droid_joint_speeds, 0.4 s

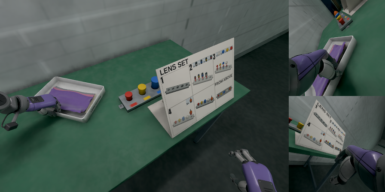R joints -36 51 -4 139 -51 -38 88, 298 -254 59, 50 0 -87, 87 0 50, 52, tips 15 14 124, 24 80 126, 6 81 125, -10 40 66. L joints 56 94 -78 97 125 -12 -65, 374 485 30, 11 18 -98, -85 52 0, 0, tips 21 -42 124, 23 -56 127, 6 -48 124, -10 -43 56. Torso joints 475. Base. Head 12 50. Camera 140 16 540, 63 13 -77, 21 -98 0

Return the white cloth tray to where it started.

[0.00, 0.00, 0.00, 0.00, 0.00, 0.00, 0.00, 0.46, 0.000, 0.000, 0.000, 0.000, 0.000, 0.000, 0.000, 0.000, 0.000, 0.000, 0.000, 0.000, 0.26, 0.03, -0.31, -0.25, 1.01, -0.33, -1.25, 1.00, -0.001, 0.002, 0.002, -0.001, 0.002, -0.002, -0.002, 0.003, -0.001, 0.000, 0.000, 0.000, 0.000, 0.000, 0.000, 0.000, 0.00, 0.00]
